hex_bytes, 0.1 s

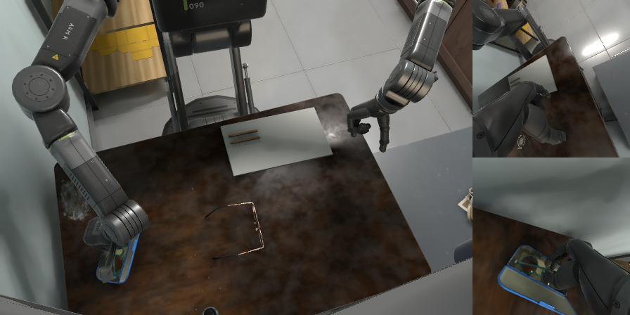R -293 962 237, 12 99 0, -98 12 18, 10, tips 15 34 125, 24 59 126, 6 59 126, -10 40 66, -21 39 59. L 347 868 488, 11 86 -49, 53 -47 -70, 54, tips 15 0 124, 15 -94 125, 6 -44 74, -10 -40 66, -21 -39 60. Base. Camera 1019, 1 89 45, 100 -1 0

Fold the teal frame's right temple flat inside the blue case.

800800800800800800E538008008008008008008008008008008008008008008008008008008008008006F5800800800800800800800800800800800800800800800800800800
